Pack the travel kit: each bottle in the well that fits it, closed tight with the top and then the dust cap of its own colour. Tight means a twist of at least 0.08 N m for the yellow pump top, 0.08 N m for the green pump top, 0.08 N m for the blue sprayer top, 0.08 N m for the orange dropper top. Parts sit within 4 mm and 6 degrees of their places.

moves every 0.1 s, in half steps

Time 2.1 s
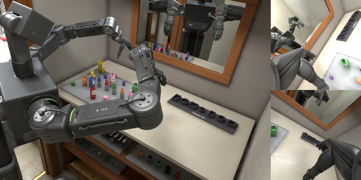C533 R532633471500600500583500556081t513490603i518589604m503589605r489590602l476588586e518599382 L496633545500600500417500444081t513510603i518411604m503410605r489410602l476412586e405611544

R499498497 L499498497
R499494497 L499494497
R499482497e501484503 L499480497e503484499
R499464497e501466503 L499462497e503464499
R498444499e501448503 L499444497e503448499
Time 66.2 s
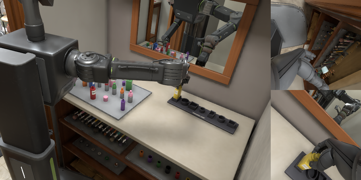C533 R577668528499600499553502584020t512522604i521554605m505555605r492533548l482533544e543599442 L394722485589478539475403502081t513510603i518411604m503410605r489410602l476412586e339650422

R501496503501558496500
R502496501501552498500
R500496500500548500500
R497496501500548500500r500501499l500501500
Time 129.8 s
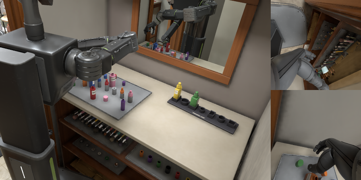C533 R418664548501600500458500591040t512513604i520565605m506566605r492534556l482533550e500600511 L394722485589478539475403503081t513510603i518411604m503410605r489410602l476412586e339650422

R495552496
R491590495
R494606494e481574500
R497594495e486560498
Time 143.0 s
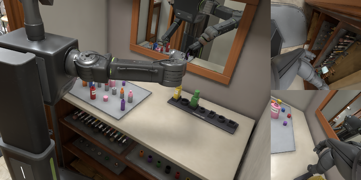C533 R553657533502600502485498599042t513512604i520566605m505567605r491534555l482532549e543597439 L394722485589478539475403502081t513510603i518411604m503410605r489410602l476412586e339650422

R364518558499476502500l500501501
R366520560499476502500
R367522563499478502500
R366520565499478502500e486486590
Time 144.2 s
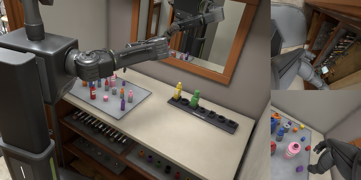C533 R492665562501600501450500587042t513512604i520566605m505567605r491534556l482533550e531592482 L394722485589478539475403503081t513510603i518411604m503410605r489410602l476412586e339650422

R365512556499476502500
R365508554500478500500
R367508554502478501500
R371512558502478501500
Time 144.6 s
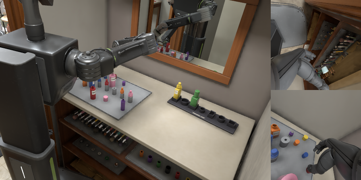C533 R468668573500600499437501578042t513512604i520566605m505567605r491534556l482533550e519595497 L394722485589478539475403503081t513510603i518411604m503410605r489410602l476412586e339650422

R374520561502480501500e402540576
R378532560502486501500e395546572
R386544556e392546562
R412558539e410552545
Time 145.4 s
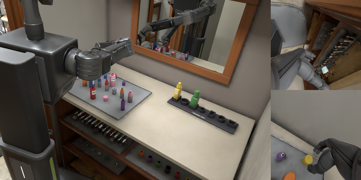C533 R440681586500600500430500572042t513512604i520566605m505567605r491534556l482533550e494608513 L394722485589478539475403503081t513510603i518411604m503410605r489410602l476412586e339650422

hold
R503498499500500500500
hold
hold
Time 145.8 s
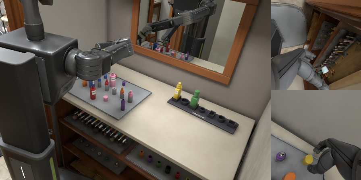C533 R440681586500600500430500572042t513512604i520566605m505567605r491534556l482533550e494609513 L394722485589478539475403503081t513510603i518411604m503410605r489410602l476412586e339650422

hold
R497514497
R494528494
R494536494
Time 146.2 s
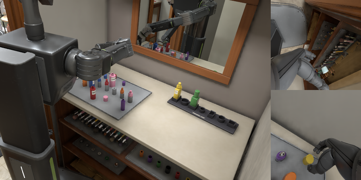C533 R439683586500600500430500572042t513512604i520566605m505567605r491534556l482533550e494610513 L394722485589478539475403503081t513510603i518411604m503410605r489410602l476412586e339650422

R497534495
R499524496
R501512496
hold
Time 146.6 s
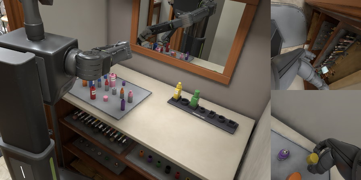C533 R439688585500600500430500572042t513512604i520566605m505567605r491534556l482533550e492613513 L394722485589478539475403503081t513510603i518411604m503410605r489410602l476412586e339650422

hold
hold
hold
hold
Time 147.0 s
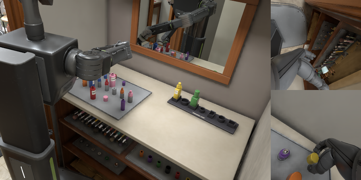C533 R439688585500600500430500572042t513512604i520566605m505567605r491534556l482533550e493613513 L394722485589478539475403503081t513510603i518411604m503410605r489410602l476412586e339650422

R503498497
hold
R503498497
hold
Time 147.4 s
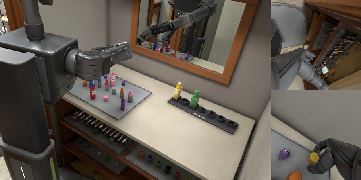C533 R439688585500600500430500572042t513512604i520566605m505567605r491534556l482533550e493613513 L394722485589478539475403503081t513510603i518411604m503410605r489410602l476412586e339650422

hold
Rt500503500i500497500m500497500
Rt500505500i500495500m500495500
Ri500495500
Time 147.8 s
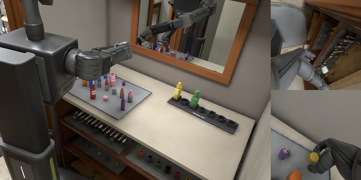C533 R440688585500600500430500572039t513513604i520565605m505565605r491534556l482533550e493613513 L394722485589478539475403503081t513510603i518411604m503410605r489410602l476412586e339650422

Rt500504500i500495500m500495500
Rt500503500i500495500m500495500
Rt500503500i500495500m500495500
Rt500503500i500495500m500495500
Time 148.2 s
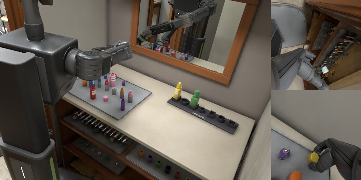C533 R440688585500600500430500572027t513518604i520557605m505558605r491534556l482533550e493613513 L394722485589478539475403503081t513510603i518411604m503410605r489410602l476412586e339650422

Rt500503500i500494500m500495500
R503496497t500499500i500499500m500495500
R513478493t500505499i499498499m500499499
R530458486t501514497i499494498m500496498r500500498l501500498
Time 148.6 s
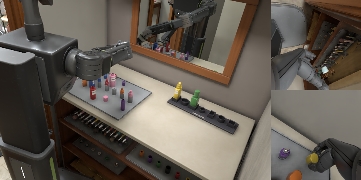C533 R440687585500600500430500572025t513518604i520555606m505555605r491534556l482533550e494612512 L394722485589478539475403503081t513510603i518411604m503410605r489410602l476412586e339650422

R558444474500504500500t502522494i499491497m500493496e564442478
R588442461500510500500i499490497m500492496r500500497
R613450448500516500500t502520494i498489496m499490496l501500498
R626458439500520500500r500500498
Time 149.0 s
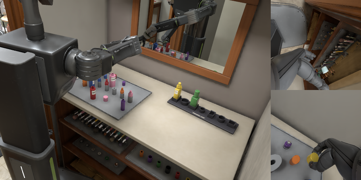C533 R452679580500600501434500575021t513521604i520554605m505555604r492534553l483533547e506603508 L394722485589478539475403503081t513510603i518411604m503410605r489410602l476412586e339650422

R634464440498522499500i498489497r500500498l500500498e599448426
R636466442498522499500m500491497r500500498l500500498e592458420
R635468446497522501500e582464419
R633470446498522499500r500500498l500501498e578472412
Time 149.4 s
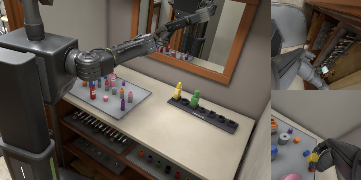C533 R474673571500600501443500582021t513521604i520554605m505555605r492533551l482533545e521595495 L394722485589478539475403503081t513510603i518411604m503410605r489410602l476412586e339650422

R631470443498522499500e574480406
R631470439498522499500e569486400
R632468441498522499500r500501498l500501499e561490400
R633468444498522499500e552492401
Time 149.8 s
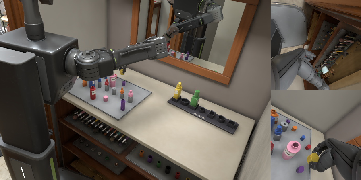C533 R495668562500600501454500589021t513521604i520554606m505555605r492534549l482534544e533592480 L394722485589478539475403503081t513510603i518411604m503410605r489410602l476412586e339649423

R633468444498522499500e544494401
R631466443500524500500e539500403
R632466441500524500500e533502403
R632466441500522500500
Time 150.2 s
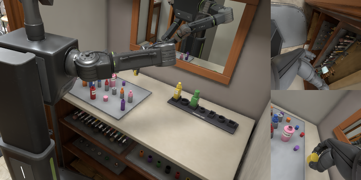C533 R516663553500600501466499594021t513521604i520554606m505555605r492534548l482535543e539592464 L394722485589478539475403503081t513510603i518411604m503410605r489410602l476412586e339649422

R634468440498522499500
R636466440498522499500r500501499
R636464442498522499500
R633468444498522499500
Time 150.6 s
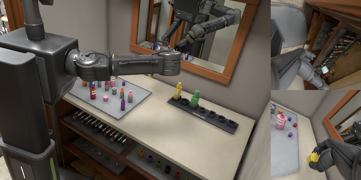C533 R539657543500600500478500598021t513521604i520554606m505555605r492535547l482535543e542594450 L394722485589478539475403502081t513510603i518411604m503410605r489410602l476412586e339650422

R633472446500522500500e503506451
R632474447501522498500e502504461
R631480449501518498500e501500477
R625484451499512497500
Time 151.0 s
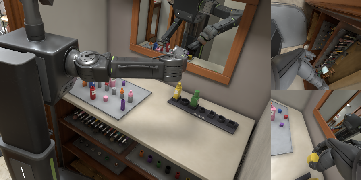C533 R560653534499600500489500599021t513521604i520554606m505555605r492535547l482535543e543595442 L394722485589478539475403502081t513510603i518411604m503410605r489410602l476412586e339650422

R607502460
R581516471
R549518484
R523512493
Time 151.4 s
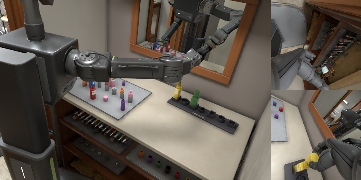C533 R576655529500600500492500600021t513521604i520554606m505555605r492535547l482535543e543596444 L394722485589478539475403502081t513510603i518411604m503410605r489410602l476412586e339650422

hold
hold
hold
hold
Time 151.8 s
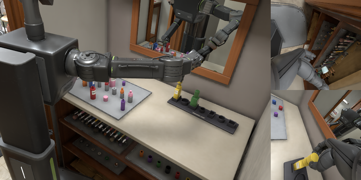C533 R577655528500600500492500600021t513521604i520554606m505555605r492535547l482535543e543596444 L394722485589478539475403502081t513510603i518411604m503410605r489410602l476412586e339650423

hold
R496498501
hold
R496498501
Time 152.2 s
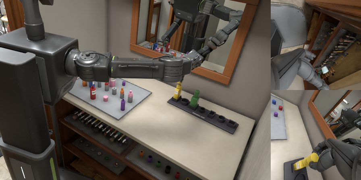C533 R577655529500600500492500600021t513521604i520554606m505555605r492535547l482535543e543596444 L394722485589478539475403502081t513510603i518411604m503410605r489410602l476412586e339650422

hold
hold
R500500500503500503500
R502502501506502506500
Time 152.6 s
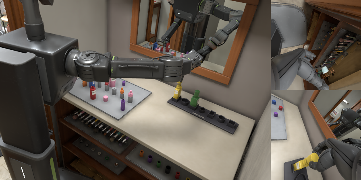C533 R577655529500600500492500600021t513521604i520554606m505555605r492535547l482535543e543596444 L394722485589478539475403502081t513510603i518411604m503410605r489410602l476412586e339650422

R503504499
R501502498
R498500499502500501500
hold
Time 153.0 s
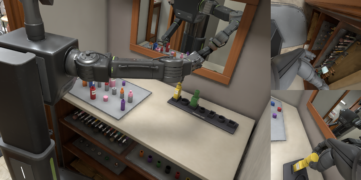C533 R577656529497600503493497600021t513521604i520554606m505555605r492535547l482535543e543597444 L394722485589478539475403502081t513510603i518411604m503410605r489410602l476412586e339650422

hold
hold
hold
R500500500
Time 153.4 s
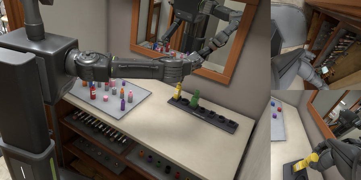C533 R577656529497600503493497600021t513521604i520554606m505555605r492535547l482535543e543597444 L394722485589478539475403502081t513510603i518411604m503410605r489410602l476412586e339650422

R500504500
R502508501
R500510500
R500512500
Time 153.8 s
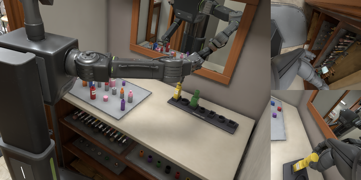C533 R577658529497600503493497600021t513521604i520554606m505555605r492535547l482535543e543597445 L394722485589478539475403502081t513510603i518411604m503410605r489410602l476412586e339650422

R500512500
R501510498
R501510498
R499508497
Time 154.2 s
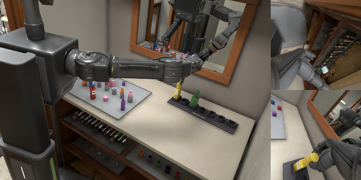C533 R578660529497600503493497600021t513521604i520554606m505555605r492535547l482535543e543598446 L394722485589478539475403502081t513510603i518411604m503410605r489410602l476412586e339650422

R498510499
R498510499
R498510499
R498510499
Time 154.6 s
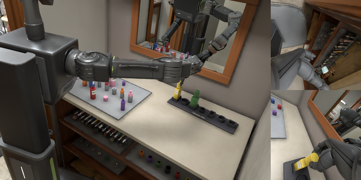C533 R578661529497600503493497600021t513521604i520554606m505555605r492535547l482535543e543599446 L394722485589478539475403502081t513510603i518411604m503410605r489410602l476412586e339649422

R498512499t501520494i498488496r500501500
R498516499
R498516499
hold
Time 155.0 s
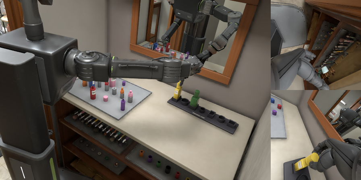C533 R578662529498600503493496600021t512521604i520554605m505554605r492536547l482535543e543599446 L394722485589478539475403502081t513510603i518411604m503410605r489410602l476412586e339649422

hold
R500506500t501515496i499491497m500494498
R500500500t500505499i499497499m500498499
R500494500t500499500i500501500m500501500
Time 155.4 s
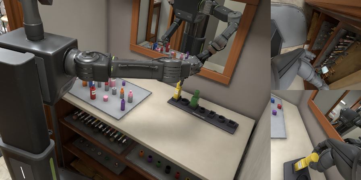C533 R578662529498600503493497600022t512520604i520554605m505555605r492536547l482535543e543599446 L394722485589478539475403502081t513510603i518411604m503410605r489410602l476412586e339650422

R500488500t500499500i500501500m500501500
R498482499t500499500i500502500m500502500
R498478499t500498500i500502500m500502500
Rt500495500i500507500m500506500r500499501l500500501
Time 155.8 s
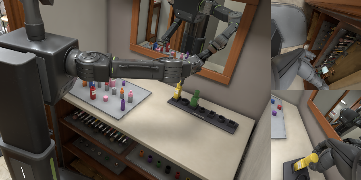C533 R578660529497600503493497600027t512518604i520557605m505557605r492536547l482535543e543598446 L394722485589478539475403502081t513510603i518411604m503410605r489410602l476412586e339650422

R498488499t500494500i500508500m500507500r500498503l501498502
Rt500497500r500499505l500499504
Rm501503500r500499504l500499503
hold
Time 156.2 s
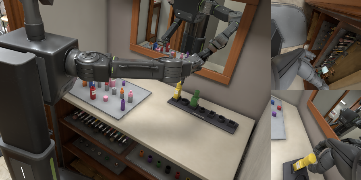C533 R578659529497600503493497600039t512513604i520565605m505564605r492534552l482533547e543598445 L394722485589478539475403502081t513510603i518411604m503410605r489410602l476412586e339649422

Rr500500502l500500501
R496494499r500500502l500500501 L498496499
R496484499l500500501e499482502 L498484499e503486499
R496466499r500500502l501500503e499464502 L498468499e503468499
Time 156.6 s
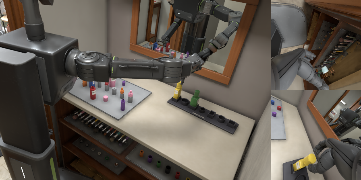C533 R578658529497600503493497600039t512514604i520565605m505565605r492534554l482533548e543598445 L394721485589478539475403502081t513510603i518411604m503410605r489410602l476412586e339649422

R498448499e499448502 L498450499e501450498
R498432499l500500501e500442500 L498436499e497440497
R498432499e500442500 L498434499e495438496
R498436499e500444500 L498438499e499440497
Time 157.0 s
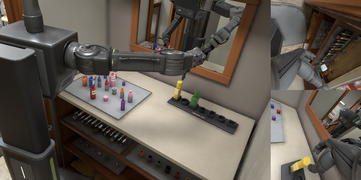C533 R578649529497600503493497600039t512514604i520565605m505565605r492534555l482533550e543589445 L394712485589478539475403503081t513510603i518411604m503410605r489410602l476412586e339640422

R496442499e500444500 L498442499e500444500
R498444499e500444500 L498446499e502444501
R498442499e500442500 L498444499e502444501
R498444499e499444502 L498446499e502444501
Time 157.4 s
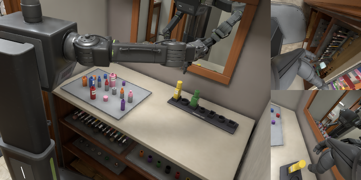C533 R578640529497600503493497600039t512514604i520565605m505565605r492534555l482533550e543580445 L394703485589478539475403503081t513510603i518411604m503410605r489410602l476412586e339631422

R496452499e499446504 L498454499e505450504
R496468499e501460504 L498470499e505466506
hold
hold
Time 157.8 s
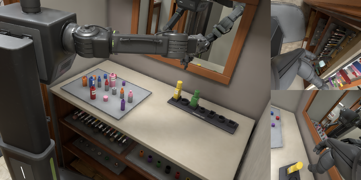C533 R578634529497600503493497600039t512514604i520565605m505565605r492534555l482533550e543572446 L394697485589478539475403502081t513510603i518411604m503410605r489410602l476412586e339624422

hold
hold
L498498499
R492498504500498500500
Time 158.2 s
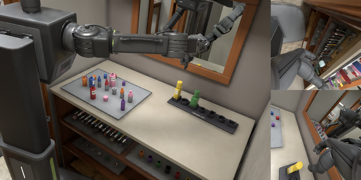C533 R578634529497600503493497600039t512514604i520565605m505565605r492534555l482533550e543572446 L394697485589478539475403502081t513510603i518411604m503410605r489410602l476412586e339624422

R474502515496492501500
R445510535492484499500e500506527
R404518558485472500500e496516545 Le499498497
R363530576480462498500e491528560 Le500500500
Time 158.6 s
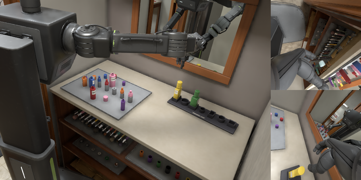C533 R571635533497600499485501599039t512514604i520565605m505565605r492534555l482533550e542573449 L394696485589478539475403502081t513510603i518411604m503410605r489410602l476412586e339624422

R325540589477456495500e486540577
R295548592477452493500e479558588
R270552589480452491500e469574591
R261548579488458492500e460594588
